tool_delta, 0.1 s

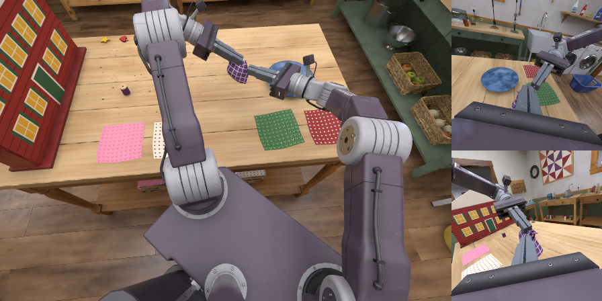R 86 508 544, -81 17 56, 57 0 82, 2. L 43 493 579, 87 47 -15, -17 1 -98, 2. Camera 698, 0 90 44, 100 0 0

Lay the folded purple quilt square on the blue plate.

R500500500500500500499 L502500499500500500528
